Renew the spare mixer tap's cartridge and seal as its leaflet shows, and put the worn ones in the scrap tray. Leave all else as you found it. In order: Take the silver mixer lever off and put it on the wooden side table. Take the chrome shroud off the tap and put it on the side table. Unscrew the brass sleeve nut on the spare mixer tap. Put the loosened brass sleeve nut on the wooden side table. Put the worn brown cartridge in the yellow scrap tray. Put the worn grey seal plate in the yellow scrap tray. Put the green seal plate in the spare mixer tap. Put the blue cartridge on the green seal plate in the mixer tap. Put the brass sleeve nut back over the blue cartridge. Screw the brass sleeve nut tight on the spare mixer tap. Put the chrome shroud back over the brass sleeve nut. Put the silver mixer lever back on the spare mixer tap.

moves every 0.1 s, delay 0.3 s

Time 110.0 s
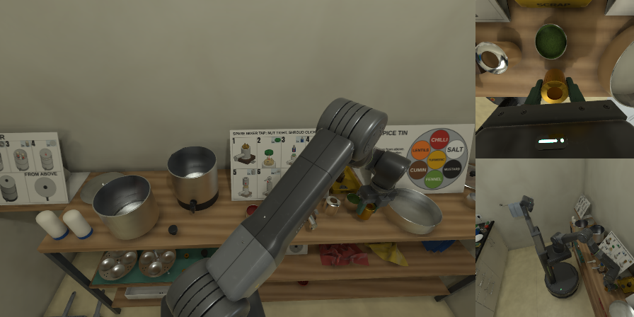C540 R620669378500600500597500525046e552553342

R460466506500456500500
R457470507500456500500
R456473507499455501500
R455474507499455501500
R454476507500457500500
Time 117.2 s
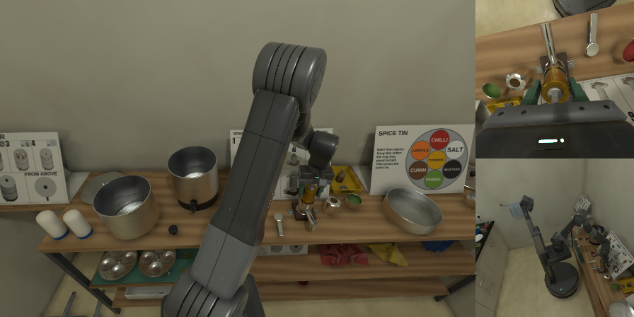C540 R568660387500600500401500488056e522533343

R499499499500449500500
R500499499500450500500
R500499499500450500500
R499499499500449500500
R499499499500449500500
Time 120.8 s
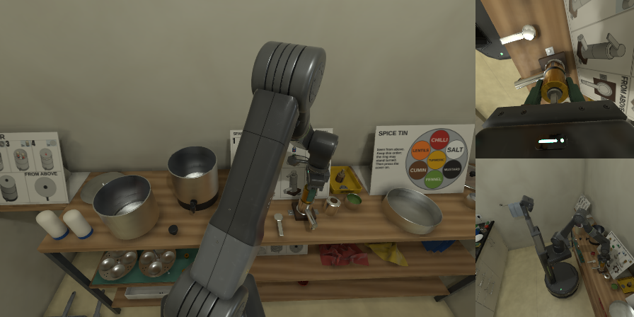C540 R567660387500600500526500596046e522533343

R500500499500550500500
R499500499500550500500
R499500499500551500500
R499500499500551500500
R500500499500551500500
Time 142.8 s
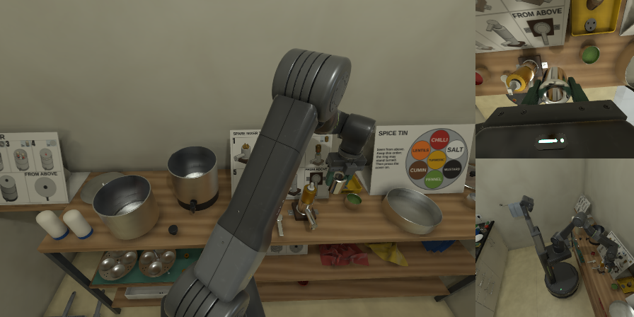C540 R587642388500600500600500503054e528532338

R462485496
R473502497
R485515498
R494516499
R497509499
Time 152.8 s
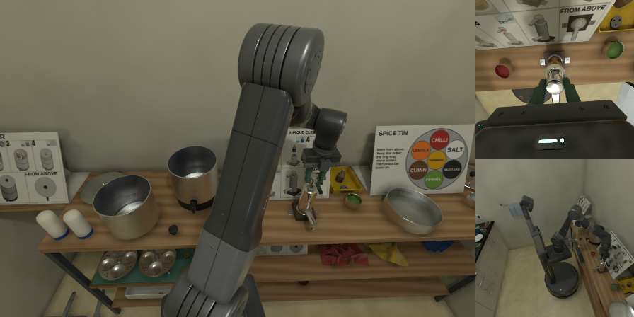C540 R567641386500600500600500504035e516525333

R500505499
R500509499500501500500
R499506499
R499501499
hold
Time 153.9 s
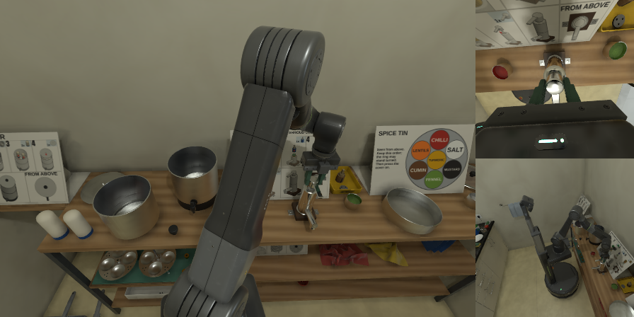C540 R567644386500600500600500504035e517527335

hold
hold
R499501499500500500535
hold
hold
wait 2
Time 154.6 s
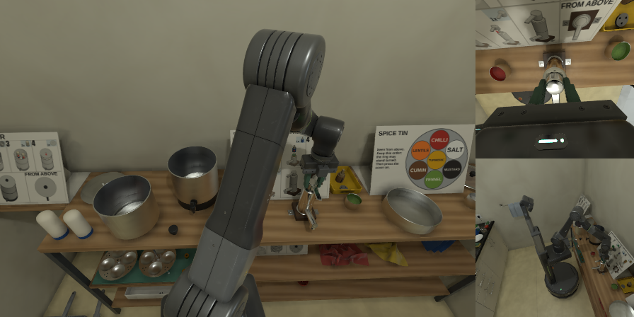C540 R568647386500600500600500504035e518528337

hold
R500491499500500500540
R500478499
R499469493
R499467483
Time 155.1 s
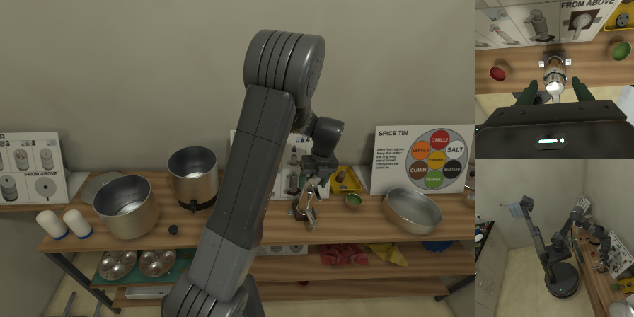C540 R567647386500600500600500504080e518527336

R500470470
R501474460500501500500
R501479459
R501485465
R500492477
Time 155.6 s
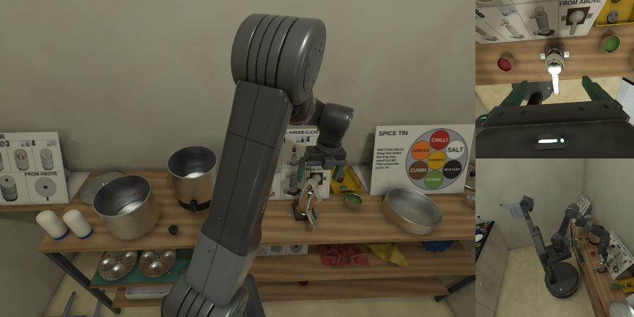C540 R568632377500600500600500504110e512519322

R499497490
hold
hold
R499499500
hold
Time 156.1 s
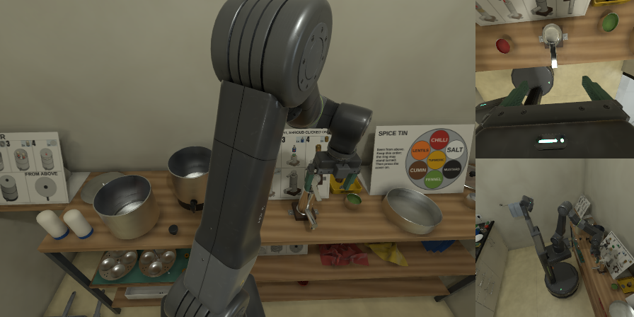C540 R568626364500600500600500504110e510516315

hold
hold
hold
hold
hold
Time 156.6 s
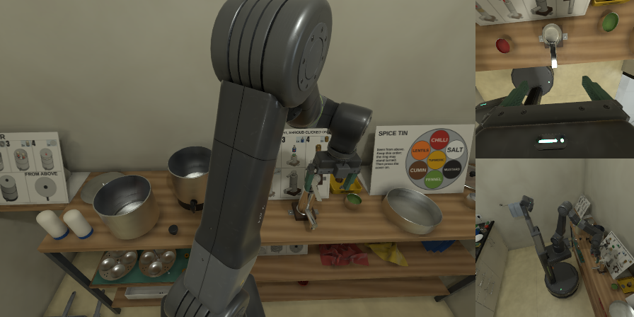C540 R568626364500600500600500504110e510516315

hold
hold
hold
hold
hold
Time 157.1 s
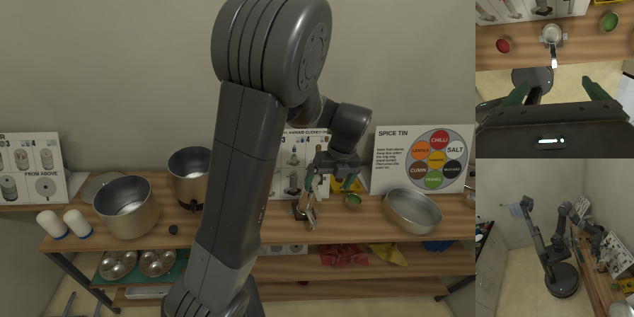C540 R568626364500600500600500504110e510516315

done
